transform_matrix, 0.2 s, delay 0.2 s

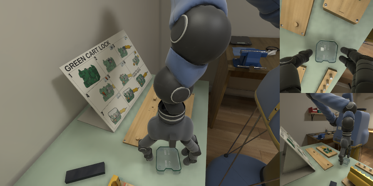R 511 299 40, 0 0 -100, -96 -27 0, 86, tips 0 -55 177, 15 54 178, -15 53 178. Camera 487 543 475, 28 -74 -62, -95 -30 -8
matrix: 0.267 -0.964 0.004 0.511 -0.964 -0.267 0.001 0.299 0.000 -0.004 -1.000 0.040; gripper: 0.086; thumb: 0.000 -0.055 0.177; index: 0.015 0.054 0.178; middle: -0.015 0.053 0.178

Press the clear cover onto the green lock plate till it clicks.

matrix: 0.267 -0.964 0.005 0.511 -0.964 -0.267 0.002 0.298 -0.001 -0.006 -1.000 0.029; thumb: 0.000 -0.055 0.176; index: 0.015 0.053 0.178
